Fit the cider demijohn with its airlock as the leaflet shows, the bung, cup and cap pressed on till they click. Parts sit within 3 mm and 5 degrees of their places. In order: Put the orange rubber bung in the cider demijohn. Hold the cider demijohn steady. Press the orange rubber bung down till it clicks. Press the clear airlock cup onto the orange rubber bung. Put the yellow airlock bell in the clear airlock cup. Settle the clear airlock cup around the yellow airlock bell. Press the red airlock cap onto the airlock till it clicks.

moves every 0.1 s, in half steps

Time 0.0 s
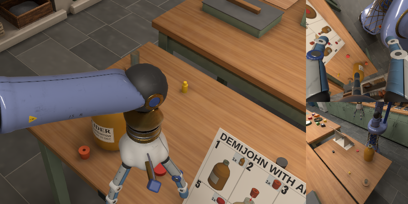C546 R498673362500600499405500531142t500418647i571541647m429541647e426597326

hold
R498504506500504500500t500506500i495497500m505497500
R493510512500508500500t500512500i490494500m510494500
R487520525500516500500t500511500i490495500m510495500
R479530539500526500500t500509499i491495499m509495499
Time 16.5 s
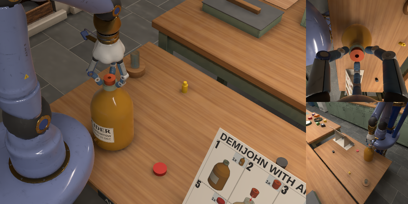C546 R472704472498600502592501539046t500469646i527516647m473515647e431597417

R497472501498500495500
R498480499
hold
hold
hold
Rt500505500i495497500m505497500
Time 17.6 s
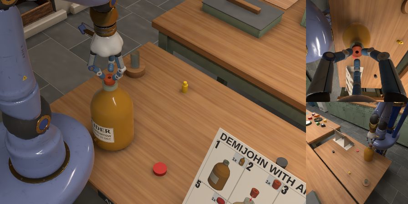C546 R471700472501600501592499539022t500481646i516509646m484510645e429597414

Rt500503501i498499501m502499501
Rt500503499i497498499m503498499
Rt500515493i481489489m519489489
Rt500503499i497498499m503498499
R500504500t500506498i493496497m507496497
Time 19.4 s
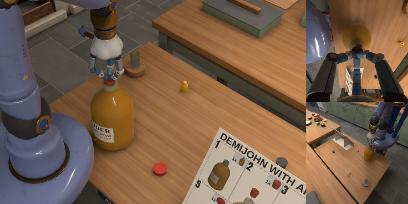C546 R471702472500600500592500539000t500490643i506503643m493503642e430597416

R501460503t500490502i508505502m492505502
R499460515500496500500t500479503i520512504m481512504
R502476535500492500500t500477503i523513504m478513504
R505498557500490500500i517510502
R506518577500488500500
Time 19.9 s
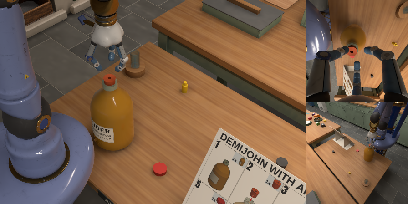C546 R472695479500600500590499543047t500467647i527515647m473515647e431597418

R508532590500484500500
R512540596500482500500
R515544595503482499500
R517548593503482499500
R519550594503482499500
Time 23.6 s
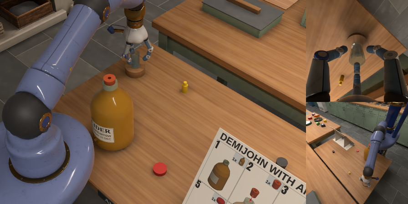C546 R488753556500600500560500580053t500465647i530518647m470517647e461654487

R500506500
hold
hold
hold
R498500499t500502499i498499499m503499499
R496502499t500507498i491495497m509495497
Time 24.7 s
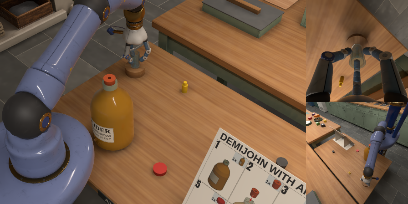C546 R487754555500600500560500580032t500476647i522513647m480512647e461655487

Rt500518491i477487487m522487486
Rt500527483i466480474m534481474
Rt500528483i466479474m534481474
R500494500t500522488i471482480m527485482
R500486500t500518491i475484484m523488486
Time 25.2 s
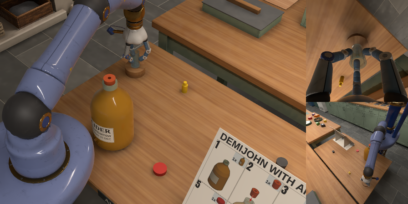C546 R487753556500600500560500580029t500478645i520513646m482510645e461654487

R500474500i475483484
R500464500
R500454500
R499450497
R499452497
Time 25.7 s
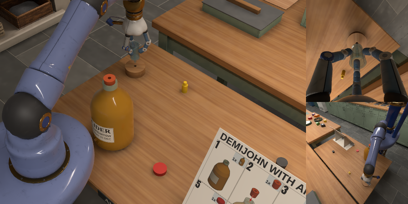C546 R487743555501600501560499580029t500478645i521512646m482510645e460649485

R500464500
R500480500
hold
hold
Ri475483484m523489487
R501498498
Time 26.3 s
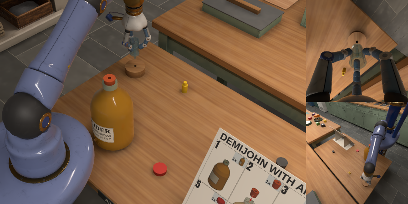C546 R487739555500600500560500580029t500478645i521512646m482510645e460647484

R499492491
R497484480
R491468461
R489452443
R486440427t500522489i472481480m526487484
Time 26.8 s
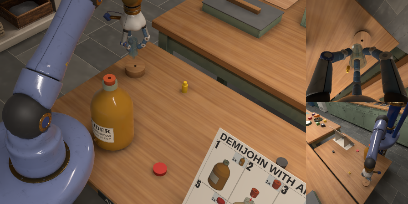C546 R486733548501600501560499580029t500478645i521512646m482510645e458635478

R484432415t500524487i469479477m529485481
R483430411t500527485i466478473m532484477
R483428411
R483428411m531484478
R481430412
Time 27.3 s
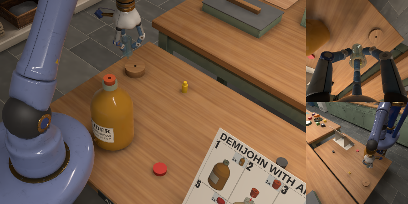C546 R482714525501600501560498580028t500478645i521512646m483510645e452613458

R481430412
R483428413
R483428411
R483430411
R483430413
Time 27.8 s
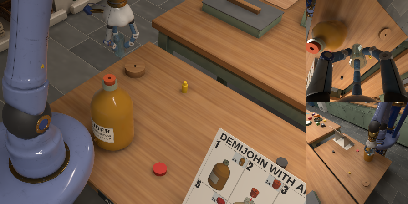C546 R477696502501600502560498580028t500478645i521512646m483510645e441600435

R483428413
R483428413
R483430413
R484438422
R486446433
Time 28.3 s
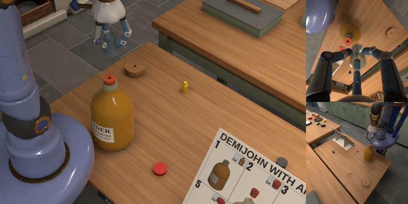C546 R473678480501600502560498580028t500478645i521512646m483510645e427597413

R492460452
R496474471
R498488487
hold
hold
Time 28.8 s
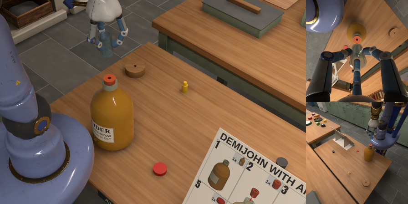C546 R471672472500600501560499580028t500478645i521512646m483510645e423597407

Rt501527485i466477472m530485479
R500502500
R500512500
R502526501502500501500
R502546501
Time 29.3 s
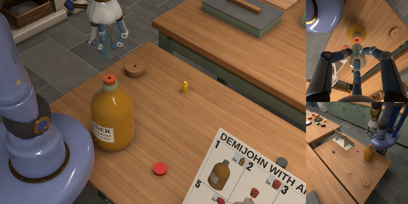C546 R472675473500600501560499580028t500478645i522512646m483510645e423597408

R500560500502500501500
R500554500
R501538498t501527485i465478472m529485480
R501526498
R500518500
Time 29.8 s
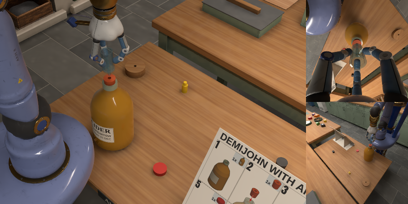C546 R472687472500600501560499580028t500478645i522512646m483510645e425597410

R500512500
R500510500
R500510500
R500508500t501527485m529485481
R500504500
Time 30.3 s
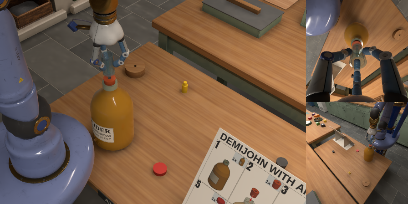C546 R472690472500600502560499580028t500478645i522512646m483510645e426597411

hold
hold
R500508500
R500516500t501527485m528485482
R502518501
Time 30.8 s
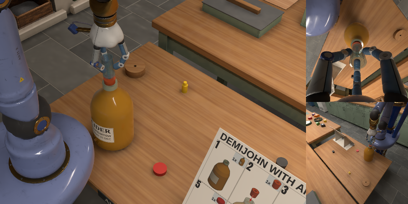C546 R472692472500600501560499580028t500478645i522512646m483510645e426597412

R502516501
R500514500
R500512500
R500512500
R500512500
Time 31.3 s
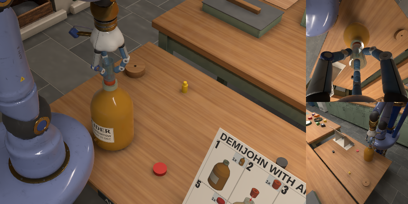C546 R472695472500600502560499580028t500478645i521512645m483510645e427597413

R499512502
hold
Ri466481476m531482476
hold
R499510502
R499506502
R499502502t500521490i473484484m525486484
Rt500507497i490494496m509495496
Rt500499500i500500501m500500501
Rt500499500i501500500m499500500
Rt500499500i501501500m499501500
Rt500499499i501501499m499501499
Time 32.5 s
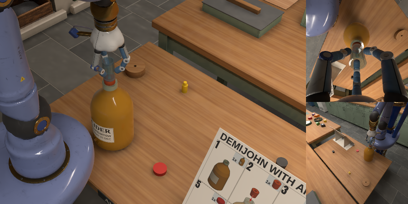C546 R472695472500600502560499580033t500475646i523513646m480511645e427597413

Rt500497500i503502500m498502500
Rt500497500m498502500
Ri501500500
Rm497502500
Rt500498501i501500501m496502501
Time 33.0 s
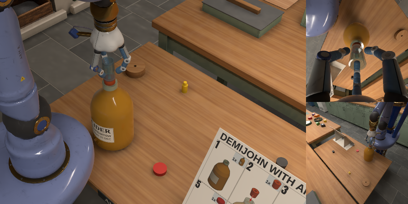C546 R472695472500600502560499580040t500472645i525515646m477513645e427597413

Rt500498501m496502501
Rt500498501
hold
Rt500499500
R500498500m499501500
R500486500
R500472500
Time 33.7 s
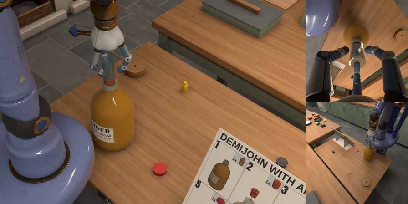C546 R472693472500600502560499580045t500469646i526515647m473515646e427597413

R500456500
R500446500t500502500i497498500m502499500
R504444501t500504500i495497500m504498500
R512450507t500504500
R531466520t500504500m504498500
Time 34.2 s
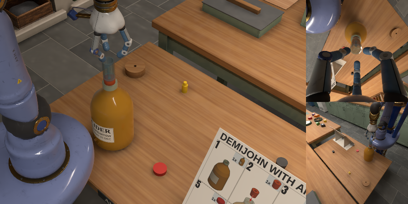C546 R474680474500600502560498580037t500473646i522513647m476514646e425597409

R551486535t500501500i498499499m500499500
R568510548t500506498i491495496m508495497
R578530556t500501500i499500500m501499500
R577546558t500503499i496498499m504498499
R571556558t500508497i490494496m510494496
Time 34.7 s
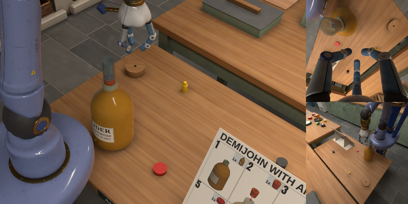C546 R492686487499600501560500580026t500478645i517510645m481511645e439598426

R562564557t500499501i503502501m499501501
R559570555
R555576554501500498500
R553576553
R553576553
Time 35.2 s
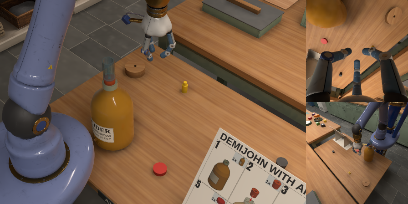C546 R506705501499600500560501580031t500476647i520512646m480512646e455607445

R553576553
R555576554
R555576554
R555576554501500496500
R554574556
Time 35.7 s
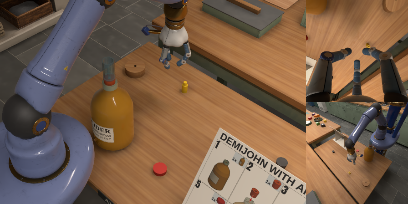C546 R521725515499600499560501580031t500476647i521512646m480512646e470624460

R554574556
R555572554
R551566548
R543556541
R530538530
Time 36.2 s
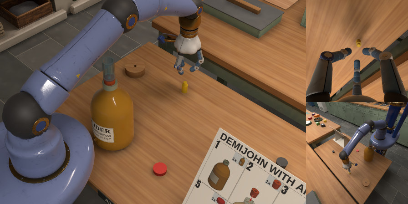C546 R534742527500600499560501580031t500476647i521512646m480512646e481649471

R517524517
R508510507
hold
hold
hold
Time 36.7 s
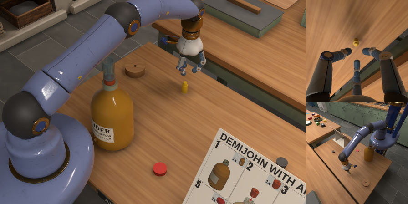C546 R535744529500600500560499580031t500476647i521512646m480512646e482654473

R498516499
R499532497
R499548496
R499554496
R499546497
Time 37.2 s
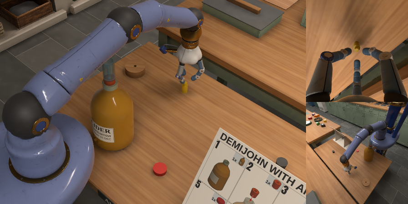C546 R535755528500600500560500580031t500476647i521512646m480512646e483658474

R498534499
R500522500
R500516500
R500508500
R500502500
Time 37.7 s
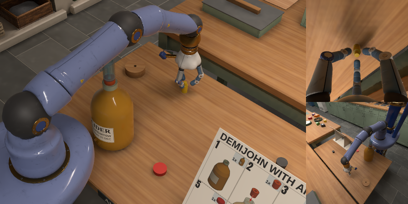C546 R535759528500600500560499580031t500476647i521512646m480512646e484662474

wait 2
R498502499t500501500i499499500m501499500
R497504497t500505498i495497498m505497498
Rt500505500i496498500m503498500
Ri497498501m503498501
Rt500503501i498499501m502499501
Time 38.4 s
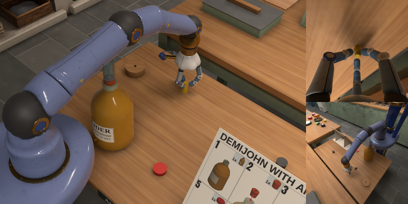C546 R534760528500600500560499580022t500481646i517510647m483510646e484661474

Rt500504500i496498500m503498500
Rt500505500i496497500m504498500
Rt500505500i496497500m504498500
Rt500504500i496497500m504498500
Rt500505500i495497500m504497500
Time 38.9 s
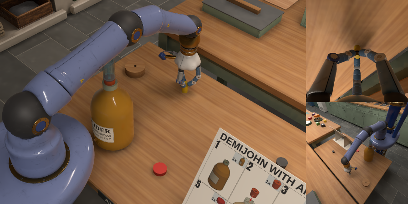C546 R534760528500600500560499580011t500487647i512507647m488507647e484661474

Rt500501500i499500500m502499500
Rt500503498i496498497m504498497
Rt500506496i491495494m508495494
R500498500m508495495
R500490500
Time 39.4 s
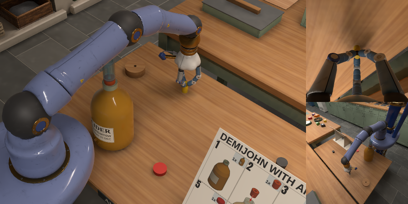C546 R534760528500600500560499580009t500489646i511506646m489506646e484661474

R500480500m508496496
R500466500
R500454500
R498450499
R498458499
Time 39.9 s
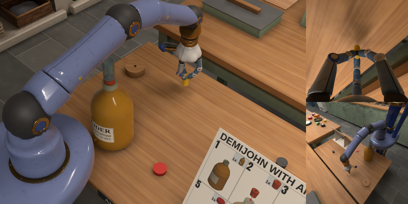C546 R534750528501600501560499580008t500489646i511506646m489506646e482655473

R500474500
hold
hold
hold
R494492494
R485480488
